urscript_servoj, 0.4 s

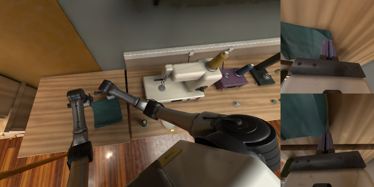R joints 31 -9 -29 68 8 -100 -42, 536 6 69, 0 0 -100, 95 -30 0, 2. L joints 35 9 -25 68 21 -98 -88, 589 181 68, 0 0 -100, 96 -29 0, 2. Torso joints 537. Base. Head -34 69. Camera 206 -31 780, 30 -20 -93, -56 -83 0
servoj([0.5477, -0.1626, -0.5106, 1.1938, 0.1364, -1.7467, -0.7266]) # right
rq_move(249) # right
servoj([0.6140, 0.1525, -0.4326, 1.1848, 0.3656, -1.7074, -1.5310]) # left
rq_move(249) # left
set_torso([0.537])
set_base([0.000, 0.000, 0.0000])
set_head([-0.5946, 1.2001])

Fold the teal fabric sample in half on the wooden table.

servoj([0.5546, -0.1649, -0.5059, 1.1730, 0.1429, -1.7375, -0.7312]) # right
rq_move(255) # right
servoj([0.6223, 0.1478, -0.4371, 1.1623, 0.3633, -1.7026, -1.5330]) # left
rq_move(255) # left
